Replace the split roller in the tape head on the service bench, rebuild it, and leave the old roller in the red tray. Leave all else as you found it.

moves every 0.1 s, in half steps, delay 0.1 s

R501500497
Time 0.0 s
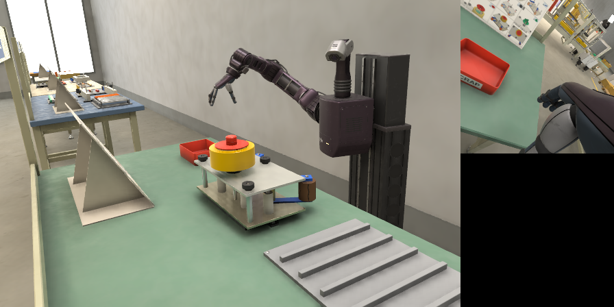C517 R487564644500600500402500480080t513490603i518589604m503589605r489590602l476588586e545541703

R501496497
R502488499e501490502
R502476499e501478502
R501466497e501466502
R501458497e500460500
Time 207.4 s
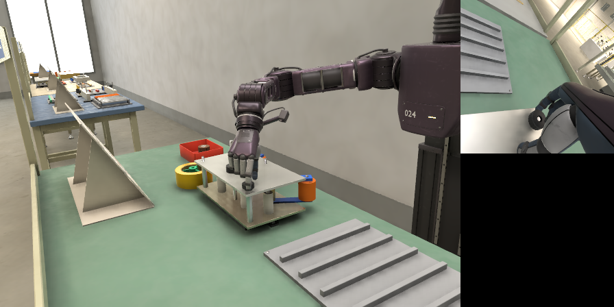C517 R505577453501600500471500404033t512509605i513573606m505537562r491534555l482533550e533535538

R488498530
R501500536i499492500
R528500534i500492500
R548498524
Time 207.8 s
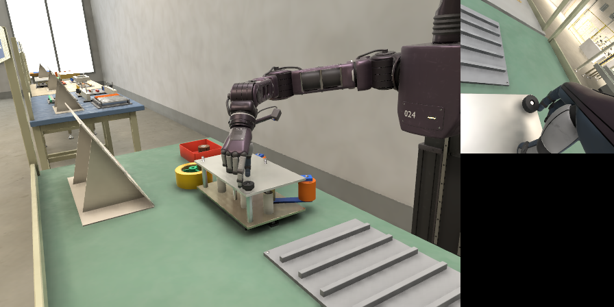C517 R503577460500600500471500404032t512509605i512571605m505537562r491534555l482533550e534535545

R556498489i501497500
R545498457i501501500
R510500443i500503500
R474500450i500503500
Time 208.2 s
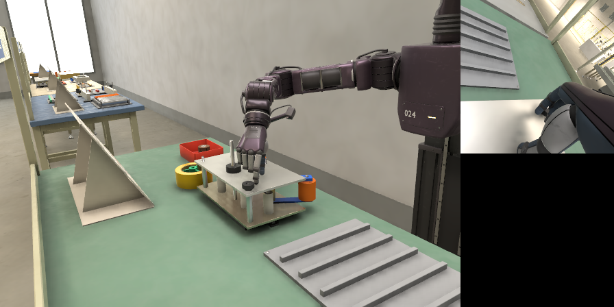C517 R512577458500600500471500404030t512509605i512567605m505537562r491534555l482533550e534536544

R458500463
R463502476
R478502487
hold
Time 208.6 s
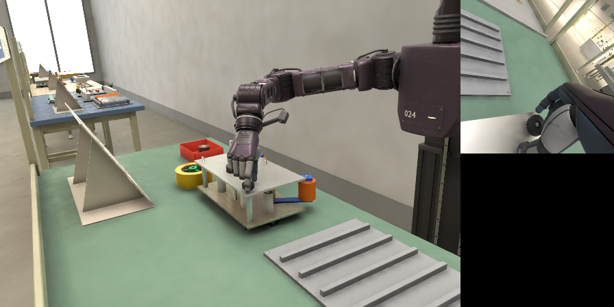C517 R504577449501600500471501404032t512509605i512570605m505537562r491534555l482533550e533536533

hold
hold
hold
hold
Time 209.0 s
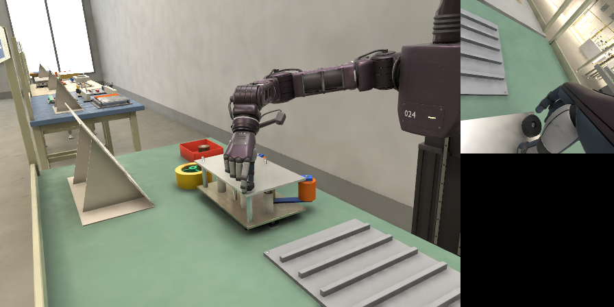C517 R504577449500600500471500404032t512509605i512570605m505537562r491534555l482533550e533536533

R503498501
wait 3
Rt500504500i500495500
hold
Rt500504500i500495500
Rt500504500i500495500
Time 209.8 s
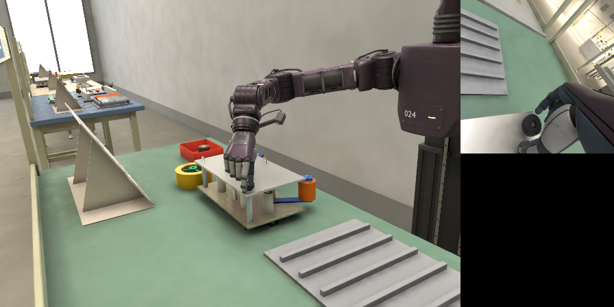C517 R504577449500600500471500404027t512512605i512565605m505537562r491534555l482533550e533536534

Rt500504500i500495500
Rt500504500i500495500
Rt500505500i500495500
Rt500505500i500495500
